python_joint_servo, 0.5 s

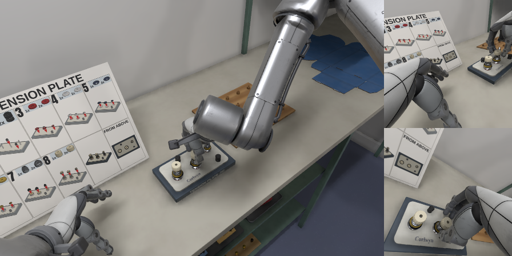R joints 108 51 -121 139 51 -76 143, 540 -141 79, -1 -1 -100, 91 -42 0, 35, tips 14 26 134, 25 76 135, 7 76 135, -11 43 71. L joints 63 75 -72 117 -106 26 -134, 532 128 78, -6 -46 -89, -91 40 -15, 104, tips 9 10 133, 25 -112 135, 6 -113 135, -11 -113 131. Torso joints 679. Base. Camera 189 160 601, 56 -47 -68, -67 -74 -4
right.servo_j([1.890, 0.891, -2.116, 2.420, 0.897, -1.324, 2.499])
right.gripper.move(0.035)
right.move_thumb(0.014, 0.026, 0.134)
right.move_index(0.025, 0.076, 0.135)
right.move_middle(0.007, 0.076, 0.135)
right.move_ring(-0.011, 0.043, 0.071)
left.servo_j([1.092, 1.308, -1.258, 2.046, -1.852, 0.454, -2.331])
left.gripper.move(0.104)
left.move_thumb(0.009, 0.010, 0.133)
left.move_index(0.025, -0.112, 0.135)
left.move_middle(0.006, -0.113, 0.135)
left.move_ring(-0.011, -0.113, 0.131)
torso.move(0.679)
base.move(0.000, 0.000, 0.000)

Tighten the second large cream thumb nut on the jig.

right.servo_j([1.850, 1.139, -2.249, 2.374, 0.433, -0.709, 1.774])
right.move_middle(0.006, 0.077, 0.135)
left.servo_j([1.092, 1.307, -1.258, 2.045, -1.851, 0.453, -2.333])
torso.move(0.680)
